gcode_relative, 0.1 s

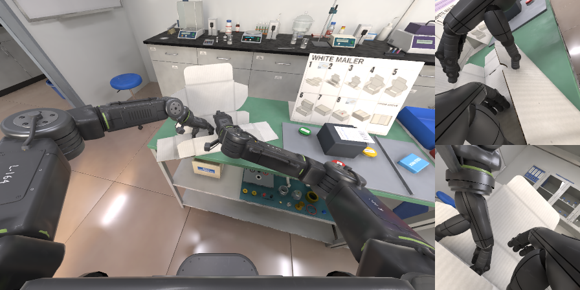R 582 -1 874, 55 12 -83, 81 17 56, 81, tips 11 -9 102, 18 89 104, 4 90 105, -11 90 102, -24 87 86. L 581 64 814, 1 0 -100, -38 93 -1, 62, tips 12 -2 105, 17 -75 106, 3 -79 105, -10 -80 102, -23 -79 90. Base. Head 0 48. Camera 128 0 1272, 67 0 -74, 0 -100 0

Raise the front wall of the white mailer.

T1 G91 G1 X1.1 Y-0.1 Z-1.1
T2 G91 G1 X0.0 Y0.0 Z0.0 A0.0 B0.0 C0.0 S64.4
